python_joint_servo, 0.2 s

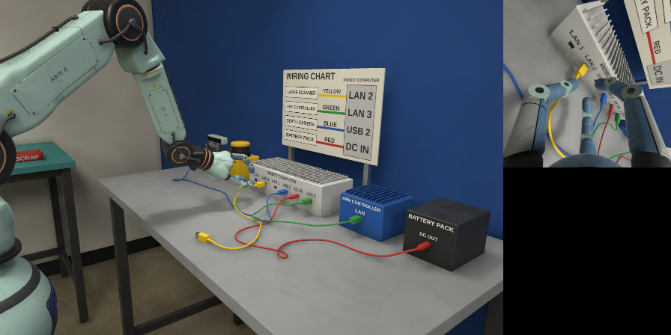R joints -22 41 107 35 -42 43, 647 181 77, 89 -2 -45, 19 -89 42, 30, tips 0 -23 146, 19 11 147, -20 12 147. Torso joints 280. Base. Camera 18 -729 381, 56 79 -24, 82 -58 0
arm.servo_j([-0.392, 0.718, 1.862, 0.607, -0.738, 0.754])
arm.gripper.move(0.030)
arm.move_thumb(0.000, -0.023, 0.146)
arm.move_index(0.019, 0.011, 0.147)
arm.move_middle(-0.020, 0.012, 0.147)
torso.move(0.280)
base.move(0.000, 0.000, 0.000)

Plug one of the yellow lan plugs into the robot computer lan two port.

arm.servo_j([-0.385, 0.744, 1.876, 0.519, -0.820, 0.796])
arm.move_middle(-0.019, 0.011, 0.146)
